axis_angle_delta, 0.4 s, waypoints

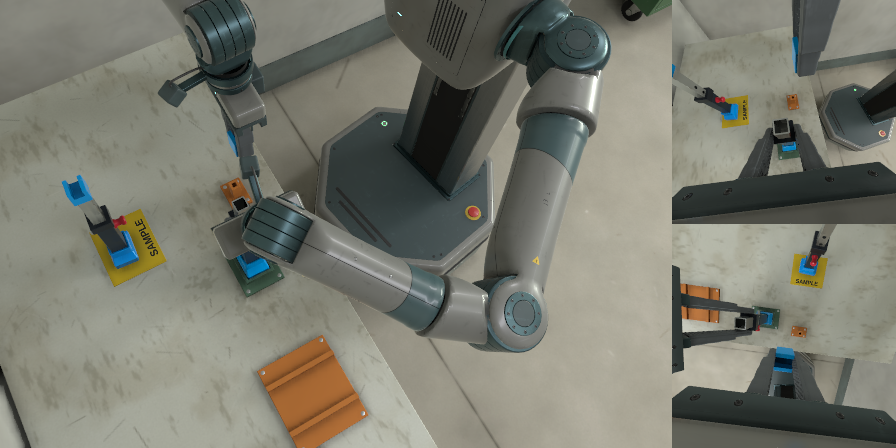R 545 -9 1059, 1 1 -100, -19 -98 -1, 30. L 608 76 989, -9 -50 -86, -98 18 -1, 38. Base. Camera 792 447 1914, -29 -27 -92, -76 65 6

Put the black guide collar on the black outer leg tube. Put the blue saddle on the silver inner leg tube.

right position: 0.0 0.0 0.0; gripper: 0.0
left position: 0.0 0.1 -3.5; rotation: -0.64 0.77 0.08 0.7; gripper: 2.7
